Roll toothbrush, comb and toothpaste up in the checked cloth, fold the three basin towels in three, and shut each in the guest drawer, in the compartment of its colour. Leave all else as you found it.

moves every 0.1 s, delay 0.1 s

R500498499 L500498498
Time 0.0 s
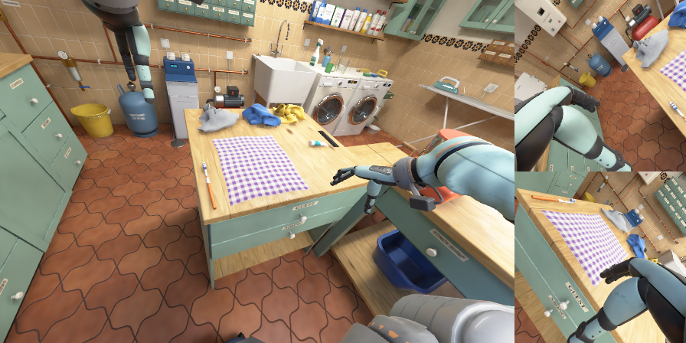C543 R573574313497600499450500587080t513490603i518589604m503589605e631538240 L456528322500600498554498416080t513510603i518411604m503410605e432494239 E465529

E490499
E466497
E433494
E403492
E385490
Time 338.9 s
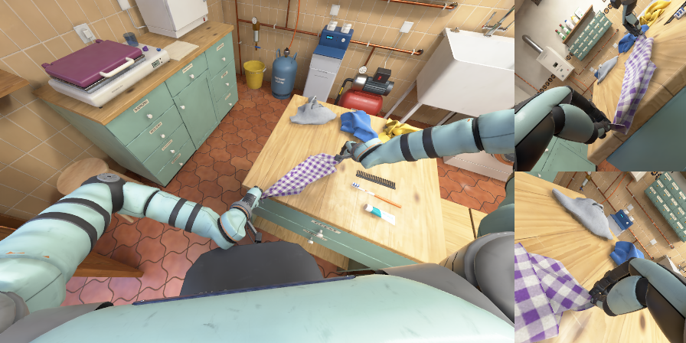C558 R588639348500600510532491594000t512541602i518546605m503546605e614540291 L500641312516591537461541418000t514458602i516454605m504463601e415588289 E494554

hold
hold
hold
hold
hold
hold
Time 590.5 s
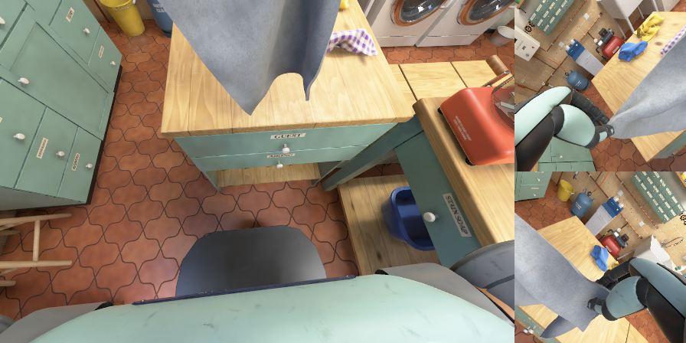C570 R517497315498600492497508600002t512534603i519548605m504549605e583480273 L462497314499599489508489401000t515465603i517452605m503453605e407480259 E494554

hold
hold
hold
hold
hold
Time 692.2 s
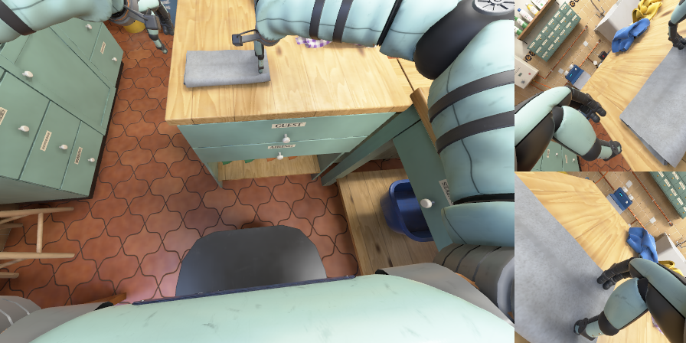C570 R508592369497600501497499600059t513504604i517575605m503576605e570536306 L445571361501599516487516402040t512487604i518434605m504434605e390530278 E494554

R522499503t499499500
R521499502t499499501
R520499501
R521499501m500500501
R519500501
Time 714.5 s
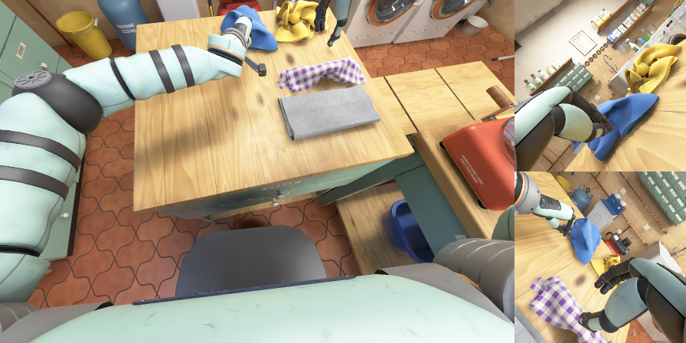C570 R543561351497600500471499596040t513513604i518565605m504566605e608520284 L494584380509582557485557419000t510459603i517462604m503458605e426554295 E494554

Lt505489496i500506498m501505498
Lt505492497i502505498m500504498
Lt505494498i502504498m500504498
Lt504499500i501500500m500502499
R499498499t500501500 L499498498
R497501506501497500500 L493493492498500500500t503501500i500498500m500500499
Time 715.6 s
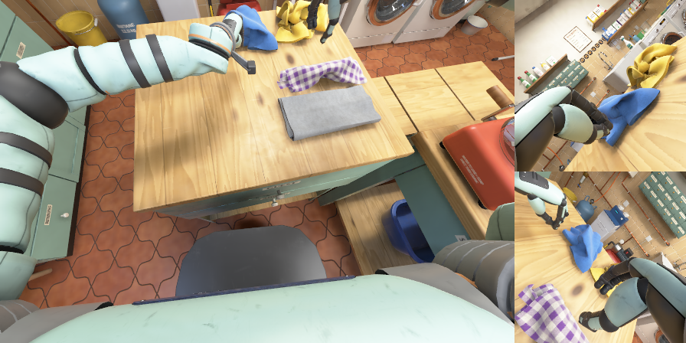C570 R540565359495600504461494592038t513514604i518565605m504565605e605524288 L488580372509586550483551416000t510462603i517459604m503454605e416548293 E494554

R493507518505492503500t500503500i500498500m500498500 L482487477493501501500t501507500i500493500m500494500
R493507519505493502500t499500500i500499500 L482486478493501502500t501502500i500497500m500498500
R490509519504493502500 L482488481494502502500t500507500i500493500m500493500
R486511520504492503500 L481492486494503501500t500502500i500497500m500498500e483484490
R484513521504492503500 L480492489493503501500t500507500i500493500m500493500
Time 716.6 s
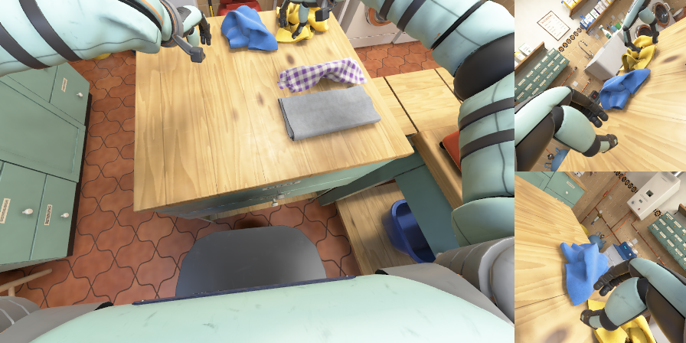C570 R528579383482597514437478574032t513517604i518561605m504562605e588542301 L467571355507595529473530409023t512478604i517443605m503443605e395533282 E494554

R488513513503495501500t500500501 L489496493496502501500
R493510505t500499500m500501500 L496497497
R497508502
R497507501t500500499
R496507501
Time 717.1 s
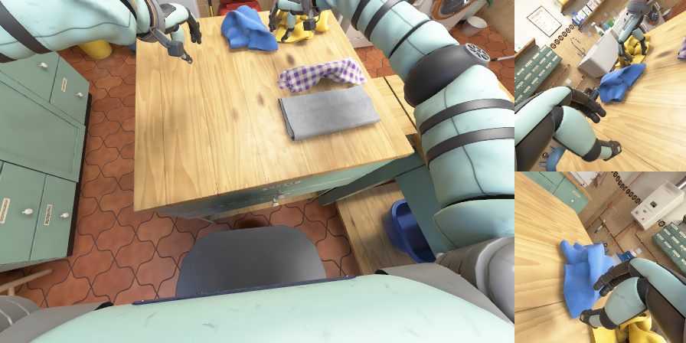C570 R523586391479596515432474568032t513517605i518561605m503562605e576549304 L463570353507597523470524408039t512487604i517435605m503435605e391530279 E494554

R496507501
R498504500 L500499499
hold
hold
hold
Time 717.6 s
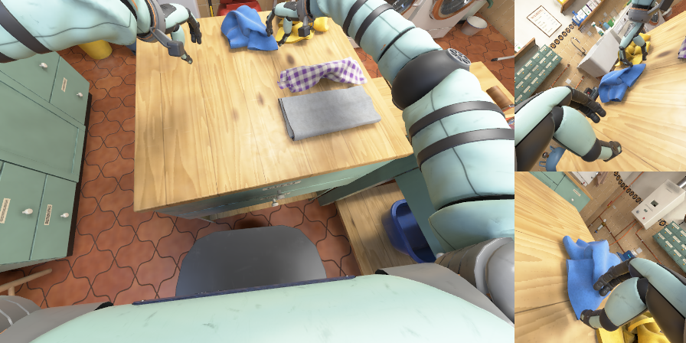C570 R522590392479596516432474568032t513517604i518561605m504562605e573551305 L463570353507597523470524408040t512487604i517435605m503435605e391530279 E494554

hold
hold
R501497498 L501499500
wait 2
R502501498
R503504498
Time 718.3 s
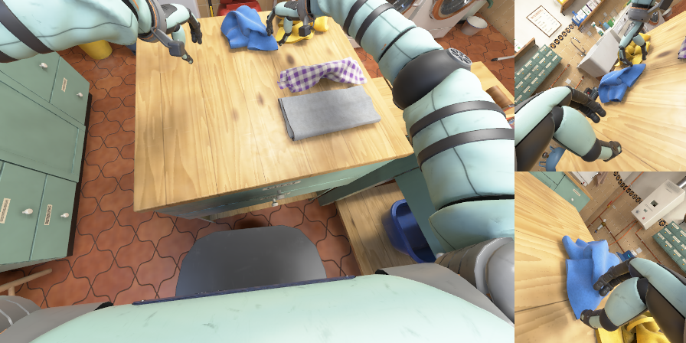C570 R522590392479596516432474568032t513517604i518561605m504562605e573551305 L463570353507597523470524408040t512487604i517435605m503435605e392531279 E494554

R502505499
R502506499
R501507499
R500506498
hold
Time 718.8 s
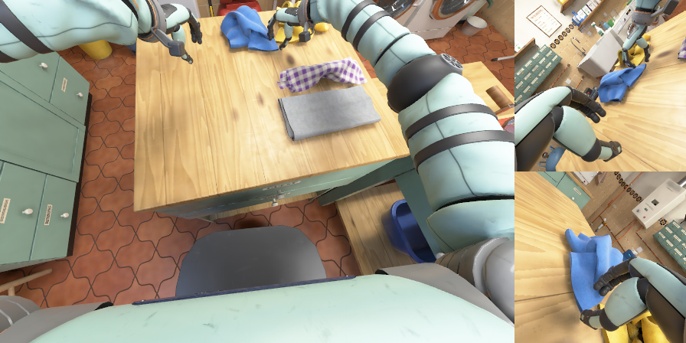C570 R523594393479596516432474568032t513517604i518561605m504562605e571553305 L463570353507597523470524408040t512487604i517435605m503435605e392531279 E494554

R500499498i500501500
hold
hold
R499499497497502498500t500500501
R498501497495504495500
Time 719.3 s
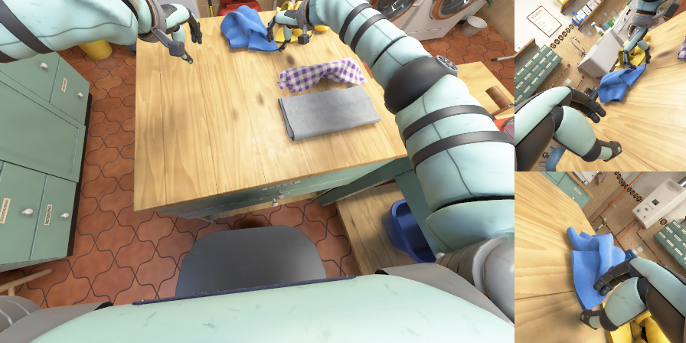C570 R523595393479596516432474568032t513517604i518562605m504562605e571554305 L463570353507597523470524408040t512487604i517435605m503435605e392531279 E494554

R497502497494505493500m500499500
R496502497494504493500
Rt501499500i501500501
R499502497499501498500
hold
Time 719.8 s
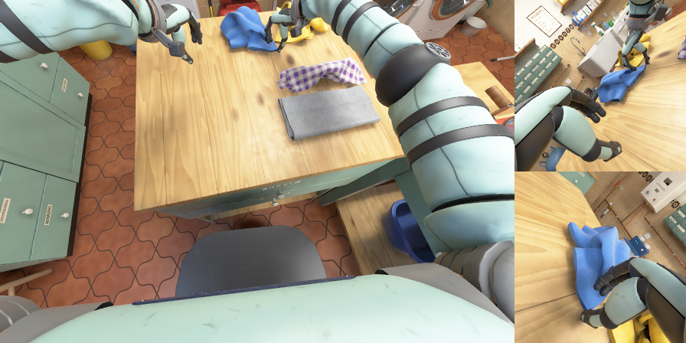C570 R521595393488599508435486575032t512517605i517561605m504562605e565550306 L463570353507597523470524408040t512487604i517435605m503435605e392531280 E494554

hold
Rt500502500i500499500m500497500
Rt500505499i500496499m500498499
R501502497499500500500t500503500i500497500m500498500
R501502497t500503500
R501503497t501509498i500493498m500497499
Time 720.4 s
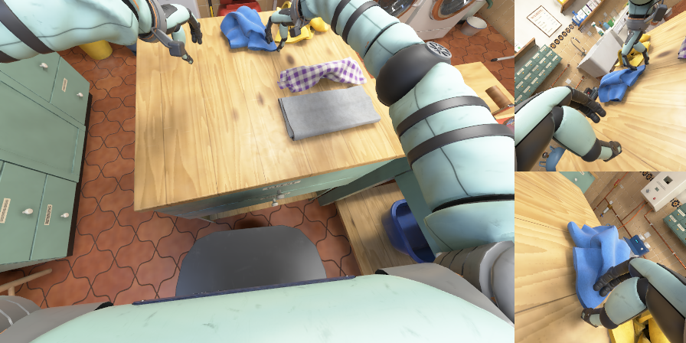C570 R521595393489599508435487575028t513520604i518560605m504561605e565550306 L463570353507597523470524408040t512487604i517435605m503435605e392531279 E494554

Rt501517495i500488497m500493498
Rt501518494i500486496m500492498
Rt501512496
Rt501507498i500491498m500496500
hold
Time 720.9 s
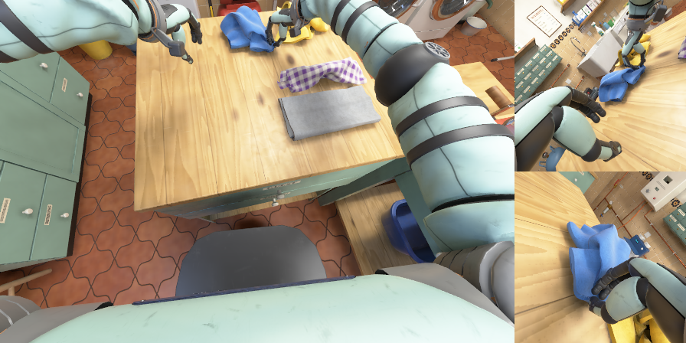C570 R521595393489599508435487575002t514537600i518550603m504553603e564550306 L463570353507597523470524408040t512487604i517435605m503435605e392531279 E494554

R501502497t500503500i499495499m500498500
Rt500503499i499494498m500497500
Rt500504499i499494498m500497500
Rt500504499i500494499m500497500
Rm500497500
Rt501504499i500494499m500497500
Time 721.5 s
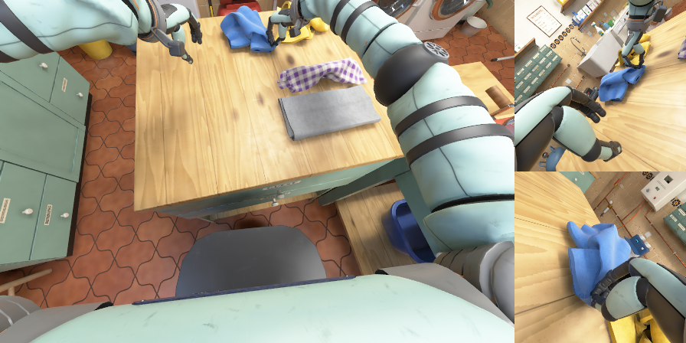C570 R521595393489599507435487575000t514540600i517546603m504549603e564550306 L463570353507597523470524408040t512487604i517435605m503435605e392531279 E494554

R502502496t501505498i500493498m500497500
Rm500497500
Rt501506498i500493498
hold
Ri499493497m500498499
Rt501506498i499492497m500498499
Rt501507497m500497499
Rt500494504i501505502m500499502
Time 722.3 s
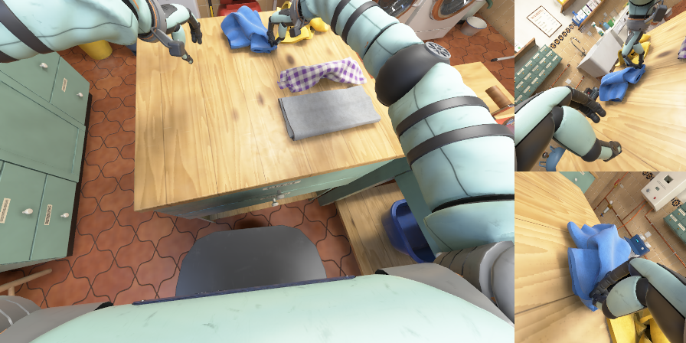C570 R521595392489599507435487575000t513541600i517544604m504546603e565550306 L463570353507597523470524408040t512487604i517435605m503435605e392531279 E494554

R502499497
R502496496t500495504m500498502
R501494496t500500502i500504501m500496500
R500492496t500502501m500495500
R500490496t500505500m500495500
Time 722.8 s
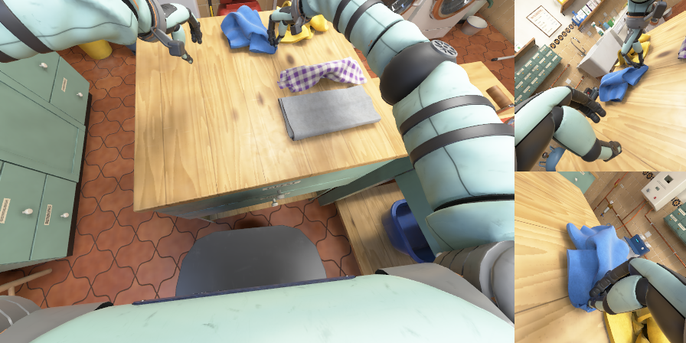C570 R522593392489599507435488575000t513536605i518548605m503543605e566549306 L463570353507597523470524408040t512487604i517435605m503435605e392531279 E494554

R500490496t500505499i500498500m500499500
R501490496t501512496i500492498m500495498
R501491497t502519492i499487496m501493496
R501494498t502521491i499486495m501491496
Rm501493496
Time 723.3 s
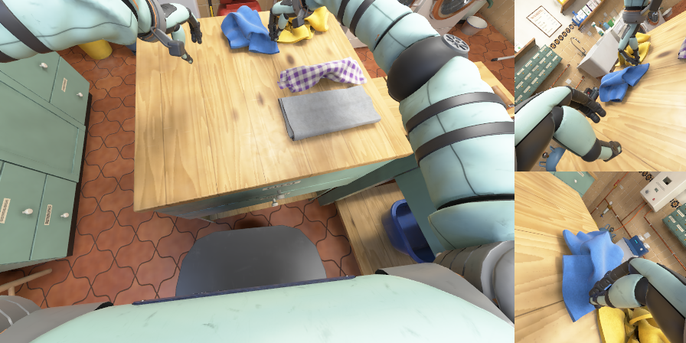C570 R522589391489599507435487575000t513541604i518547605m504540605e568547306 L463570353507597523470524408040t512487604i517435605m503435605e392531279 E494554

R500498497
Rt499495500i499499500m499503500
hold
Rt499496500m499502500
Rt501514493i499488495m500496498
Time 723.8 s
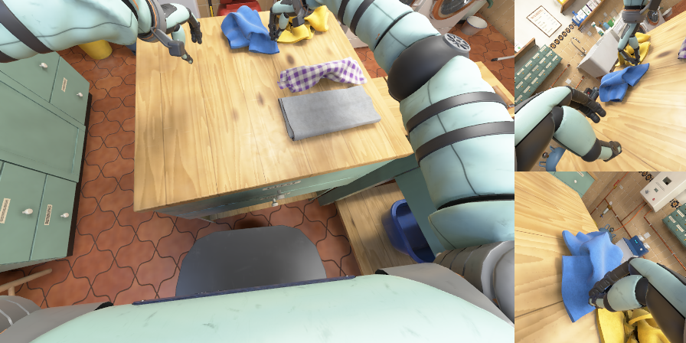C570 R522589391489599507435487575000t513538604i518547606m504540605e568547306 L463570353507597523470524408040t512487604i517435605m503435605e392531279 E494554

Rt502518492i499486494m500495497
R500498498500501500500t502516493i499488495m500496498e495497501
R498497500499505499500t501506497i499494497m500502499
R497496501498509498500t501495501i499499499m500505501
R497496501498510498500t500485502i499507500m500513502
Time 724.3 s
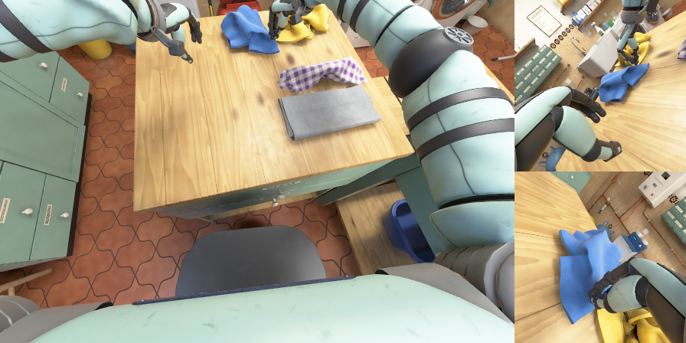C570 R521589392490599506439489579000t513541603i519546605m503540604e567545306 L463570353507597523470524408040t512487604i517435605m503435605e392530279 E494554

R497496501498510498500t500491502i499501500m500507502
R496496501498510498500t500488501i500506500m500510501
R497498501498508498500t500488500i500510500m501511500
R498503499t500486500i500513500m501513500
R500508498
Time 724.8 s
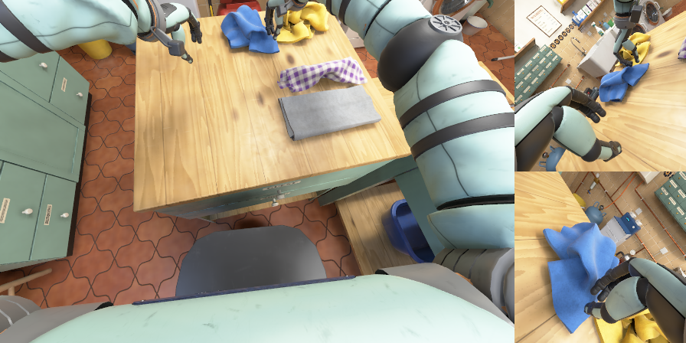C570 R519588393495600503453495588016t513525605i518554605m503555605e560542307 L463570353507597523470524408040t512487604i517435605m503435605e392530279 E494554

R501510498t500494500m500505500
R502509497
R502506497
R502504497
R501505497
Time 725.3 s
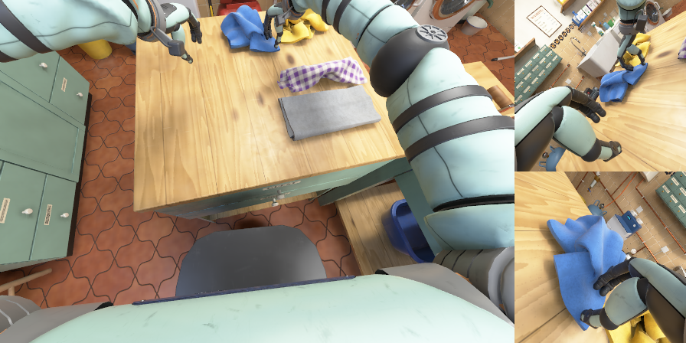C570 R519593394495600503453494588032t513517605i518562605m504562605e559545307 L463570353507597524470524408040t512487604i517435605m503435605e392531279 E494554

R501506498
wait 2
Ri499501501
Rt500502500i499500501m500498500
Rt500504499i500499500m500499500
Rt501511498i500495499m500497499
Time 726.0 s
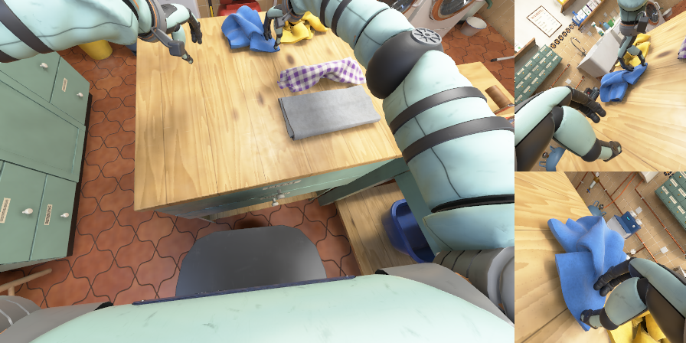C570 R519594394494600504453493588031t513517605i518561605m503561605e558546307 L463570354507597524470524408040t512487604i517435605m503435605e392531280 E494554

Rt501517496i500491498m500495499
Rt501516496i499490498m500495499
R502504496t501513496i499489498m500495499
Rt501508497i500490498m500495499
Rt501506498i500492498m500496499
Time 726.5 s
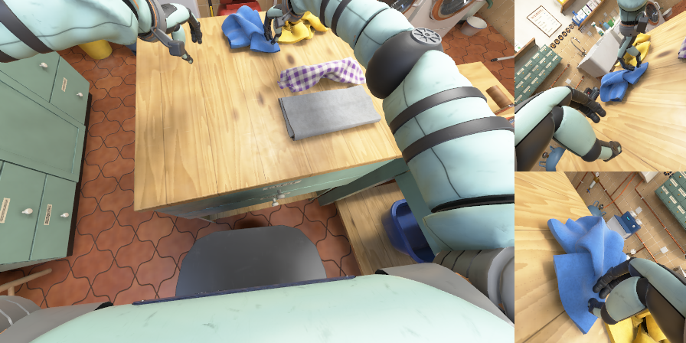C570 R519594394494600504453493588008t514535601i517555604m503556604e558546307 L463570353507597523470524408040t512487604i517435605m503435605e392531280 E494554

Ri500493499m500497500
Rt498485505i500507502m500503502
Rt498487506i500508503m500503503
Rt499489504i500506502m500503502
Rt500503500i500500501m500500501
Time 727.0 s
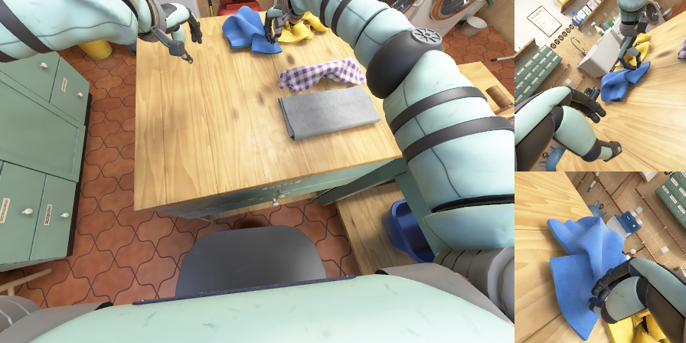C570 R519594394494600504453494588008t513531603i517551603m504553604e558546307 L463570353507597524470525408040t512487604i517435605m503435605e392531280 E494554

Rt501513496i500495499m500496499
Rt502515495i500493499
Rt502514495i500493498m500495498
Ri500493498
Rm500497499
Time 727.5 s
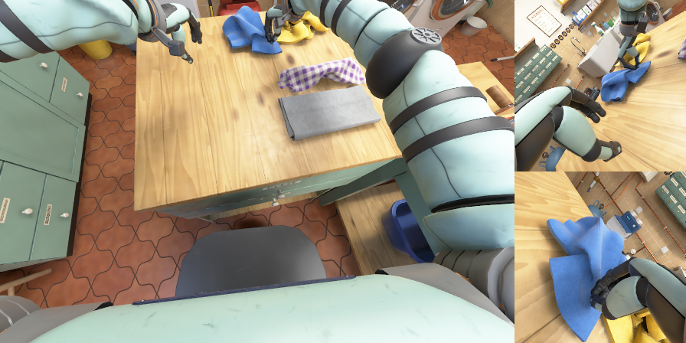C570 R519594394494600504453494588000t514540600i518548603m504550604e558546307 L463570353507597523470524408040t512487604i517435605m503435605e392531279 E494554

hold
Rt499489504i500507502m500503502
Rt499490504i500505502
Rt500498501i500500501m500501501
Rt501509496i500496499m500498499
Rt502514494i499493498m500496499
